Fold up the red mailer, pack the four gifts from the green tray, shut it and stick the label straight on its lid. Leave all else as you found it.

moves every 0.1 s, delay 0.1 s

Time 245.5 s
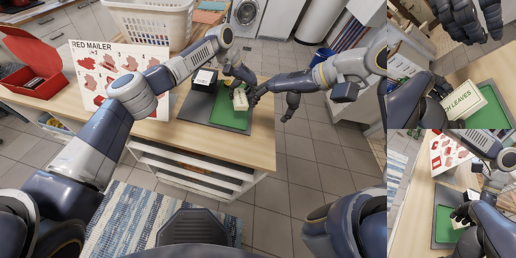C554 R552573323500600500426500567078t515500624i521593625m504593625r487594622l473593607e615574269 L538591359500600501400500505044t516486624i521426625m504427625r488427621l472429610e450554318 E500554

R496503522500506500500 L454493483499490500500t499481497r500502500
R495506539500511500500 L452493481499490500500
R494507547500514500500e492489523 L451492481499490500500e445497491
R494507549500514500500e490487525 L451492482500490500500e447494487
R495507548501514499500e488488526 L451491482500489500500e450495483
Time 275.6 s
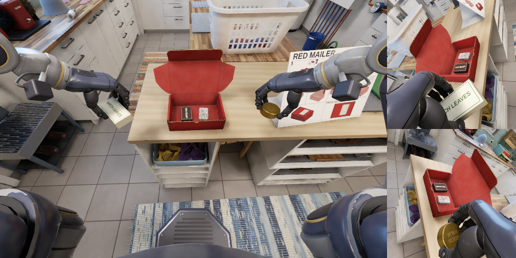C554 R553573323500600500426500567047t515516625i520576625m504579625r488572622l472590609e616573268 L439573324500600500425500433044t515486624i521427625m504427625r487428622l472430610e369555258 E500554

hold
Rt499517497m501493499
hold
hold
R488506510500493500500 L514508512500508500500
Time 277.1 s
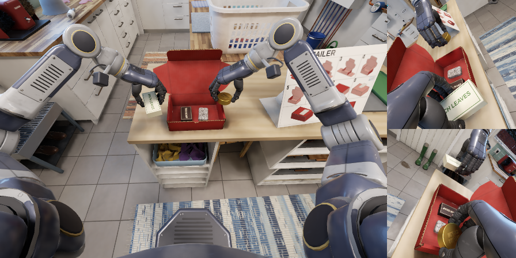C554 R520587353500600500400500508046t515516625i520576625m505579626r487571621l472590609e592571301 L460585345500600500404500471044t516486624i521426625m504427625r487428622l472430610e383560288 E500554

R473512523501484501500e467490524
R483508514500490501500
hold
Rt501517497i500491499r500499500
R502500498501501500500
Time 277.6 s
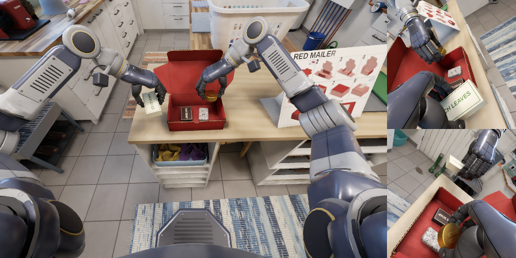C554 R514590358500600499400500496046t515516625i520576625m505579626r487571621l472590609e583569307 L460585344500600500404500471044t516486624i521426625m504427625r487428622l472430610e383560287 E500554

hold
hold
R501501500
R501501500
hold
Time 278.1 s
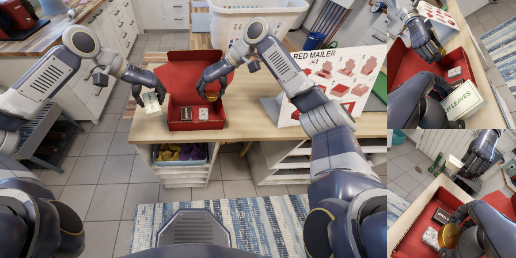C554 R514590359500600500400500496046t515516625i520576625m505579626r487572621l472590609e583569307 L460585344500600500404500471044t516486624i521426625m504427625r487428622l472430610e383560288 E500554

hold
R493517504
R485534509
R486541508
R493537504
R498533500e498514496
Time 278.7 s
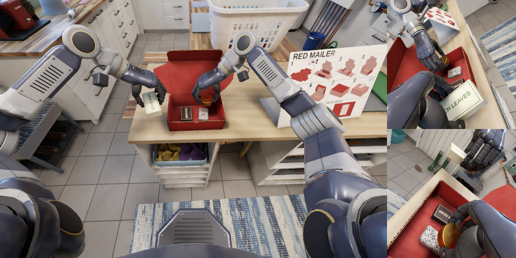C554 R509605362500600499400500496046t515516625i520576625m505579626r487572621l472590609e579576307 L460585344500600500404500471044t516486624i521426625m504427625r487428622l472430610e383560287 E500554

R500529498e500511496
R501522499
R501515499
R500507499
hold
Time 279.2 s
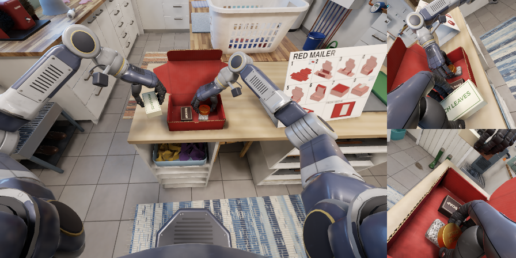C554 R509615362500600500400500496046t515516625i520576625m505579626r487572621l472590609e579581305 L460585344500600500404500471044t516486624i521426625m504427625r487428622l472430610e383560288 E500554

hold
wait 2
Rt501509499i500496500m500496499
Rt500499500i500499500m500499500r500499500
Rt500498500i500501500m500502500r500502500l500501499
Rt500498500i500503500m500503500r500503500l500503499
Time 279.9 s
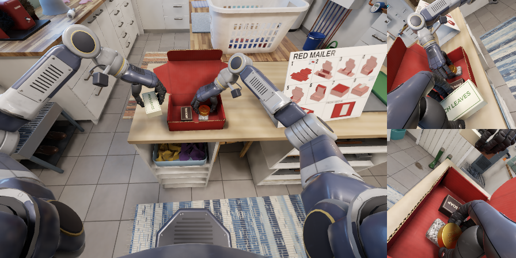C554 R509615362500600500400500496049t515515625i521577626m505579626r487571621l472590609e579581305 L460585344500600500404500471044t516486624i521426625m504427625r487428622l472430610e383560288 E500554

Rt500497500i500504500m500504500r500505500l500504498
Rt500492500i500508500m500508500r500512500l500507497
R500501499i500508500m500506500r500513500l500506497
Rr500511500l499504498
Rm499501500l499502500
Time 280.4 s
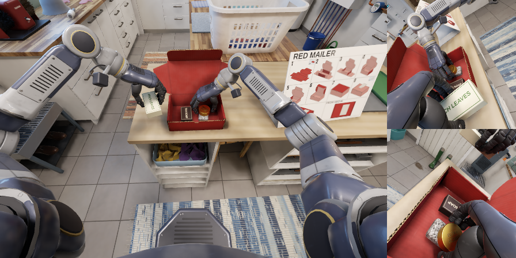C554 R509616362500600500400500496066t515507625i521587626m505588626r487586621l473593608e578581305 L460585344500600500404500471044t516486624i521426625m504427625r487428622l472430610e383560288 E500554

Rl499499500
R501494498l500498501
R501483498l500497501
R502469497
R503457496e503477507
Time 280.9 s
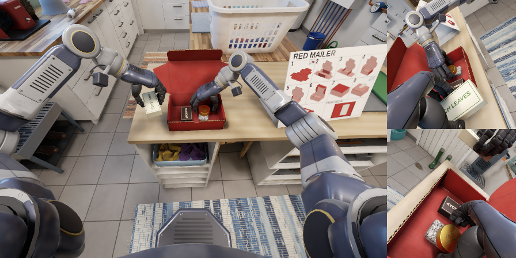C554 R509608362500600500400500496067t515506625i521587626m504588626r487588621l472590609e579578306 L460585344500600500404500471044t516486624i521426625m504427625r487428622l472430610e383560288 E500554

R512456491500503500500e513478501
R527465483500508500500
R538473478500511500500
R541475476500512500500
R536478481498513501500 L511502505500503500500
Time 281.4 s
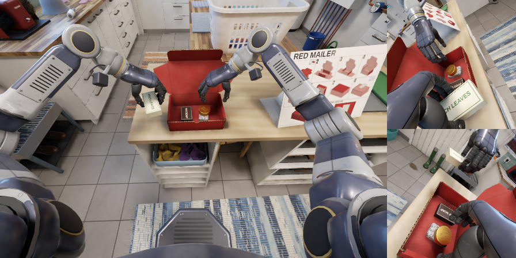C554 R521590355500600501400500509067t515506625i521587626m504588626r487588621l472590609e593573300 L460585344500600500404500471044t516486624i521426625m504427625r487428622l472430610e383560288 E500554

R527483490497514502500 L528505516500508500500
R519488499495515502500e513494491 L541508524500512500500e536496538
R515491505494516503500e509493494 L545509527500514500500e541495539
R513492506494516504500e507495495 L542513525501513500500e542498534
R512492505494517504500 L537520521501509500500e538504526
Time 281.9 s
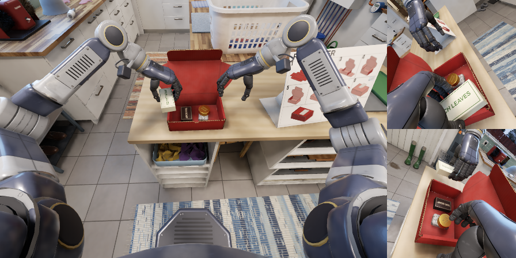C554 R534582352494600493408497539067t515506625i521587626m504588626r487588621l472590609e600571293 L479589356500600500400500491044t516486624i521426625m504427625r487428622l472430610e401559305 E500554

R511492504494517504500 L529528516501505500500e531510518
R511492504494517504500 L519537512r501503499l501501499e522517510
R511492505494517504500 L510541507e512520503
R511492505494516504500 L503540502e505519499
R511492505495516504500 L500532499e502515498
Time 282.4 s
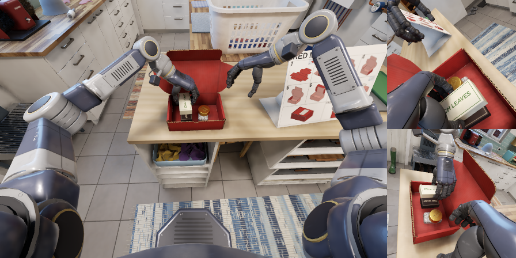C554 R540577355482597485425496566067t515506625i521587626m504588626r487588621l472590609e603570290 L489608363500600500400500496044t516486625i521426625m504427625r488428621l473430609e410568309 E500554

R511492505495517503500 L499522499e501510498
R511492505494517503500 L499512499e502505500
R510493505494517504500 L499505498500501500500
R506494511494516504500
R501495520494516505500
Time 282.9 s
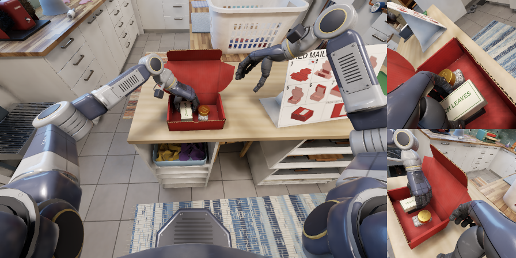C554 R545573360470594482450500587067t515506625i521587626m504588626r487588621l472590609e605568289 L489615363500600500400500497044t516486625i521426625m504427625r488428621l473430609e410571309 E500554

R496497526494516505500
R494498526494516505500
R495497526495516505500
R495497526495517505500e490488513
R495497526495517506500 Lt499481497r500502500l499500500
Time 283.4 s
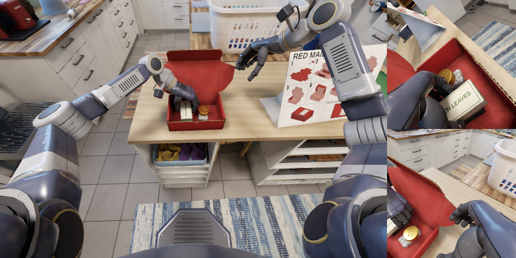C554 R543571373456588483475507597067t515506625i521587626m504588626r487588621l472590609e600564295 L489615362500600500400500497044t516486625i521426625m504427625r488428621l473430609e411571308 E500554

R495497526495516506500
R495497526494516505500
R495497526494516505500
R496497520496513504500
hold
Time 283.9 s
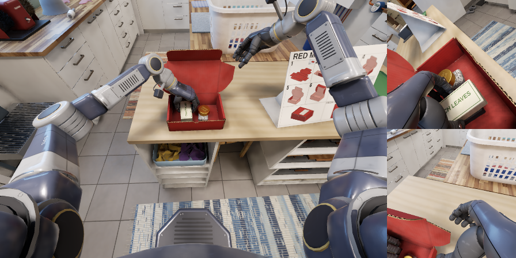C554 R540569388443581488503517599067t515506625i521587626m504588626r487588621l472590609e594559302 L489614362500600500400500497044t516486625i521426625m504427625r487428622l472430609e411571308 E500554

R499500500
hold
hold
hold
hold
R498500498 L498500499
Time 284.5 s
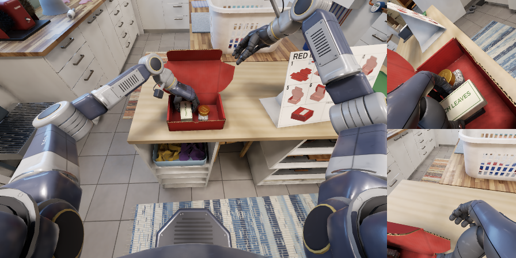C554 R540569389442581490506517598067t515506625i521587626m504588626r487588621l472590609e593559302 L489614362500600500400500497044t516486625i521426625m504427625r487428622l472430609e411571308 E500554

hold
Ll501501500
L500501499
hold
Lt499486498i500506499m500506498
Lt500495500i500502500m500502500r500501500
Lt500501500i500499500m500499500r500499500l500499500
Lt500502500i500498500m500498500r500497500l500497500
Lt500503500i500496500m500496500r500496500l500496500
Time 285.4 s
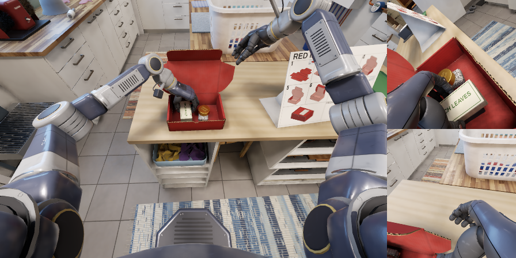C554 R540568389442581490506517598067t515506625i521587626m504588626r487588621l472590609e593559302 L489615363500600500400500497048t516489625i521425626m504426625r487426622l473429609e410571308 E500554

Lt500503500i500496500m500496500r500495500l500495500
Lt500507500i500490500m500490500r500489500l500486501
Lt499503500i500492500l500488501
Lt499501500
Ll500496499
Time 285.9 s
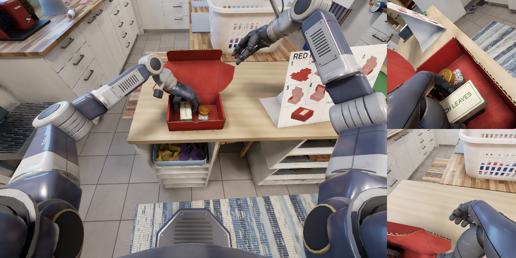C554 R540568389442581490506517598067t515506625i521587626m504588626r487588621l472590609e593559302 L489614363500600500400500497063t515494625i521415626m504416625r487415622l473415610e410571308 E500554

L499498499m500499500
L499488498t500499500
L499476497
L498464495500499500500e497480503
L493457492500498500500e491475500
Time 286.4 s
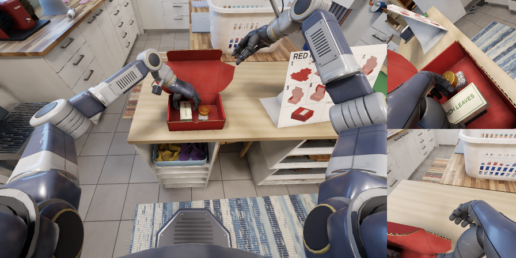C554 R540568389442581490506517598067t515506625i521587626m504588626r487588621l472590609e593559302 L488607362500600500400500497063t515492625i521415626m504415625r487414622l472412609e409566309 E500554

L481461484500494500500
L469470475500490500500
L463475471500489499500
L463477472499488499500
L470481481497487499500e474491477
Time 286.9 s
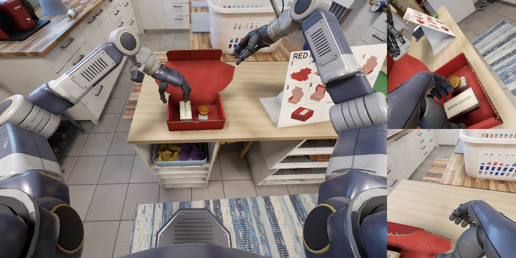C554 R540568389442581490506517598067t515506625i521587626m504588626r487588621l472590609e594559302 L473587350500600501402501479063t515492625i521415626m504415625r487414622l472412609e392560298 E500554

L479486492496486498500e483490484
L485490500495484496500
L487492503494483496500
L487492504494483496500
L487492504495484495500
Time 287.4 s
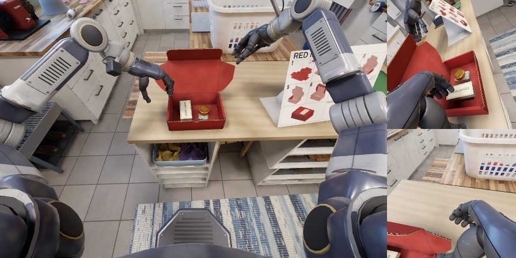C554 R540568389442581490506517598067t515506625i521587626m504588626r487588621l472590609e593559302 L464580349508599492413503451063t515492625i521415626m504415625r487414622l472412609e385557290 E500554

L488492504495484495500
L488492504495483496500e493492491
L488492504494483496500
L488493504494483496500
L488493504495483495500
